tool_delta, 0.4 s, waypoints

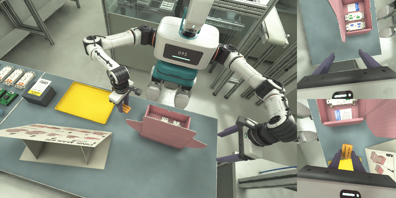R -78 728 406, -1 100 0, -53 0 -85, 39. L 357 634 178, -23 97 6, 29 1 96, 100. Base. Camera 1701, 7 84 54, 100 -8 0

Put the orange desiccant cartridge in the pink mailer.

R656462504500501469490 L500500500 B500500500
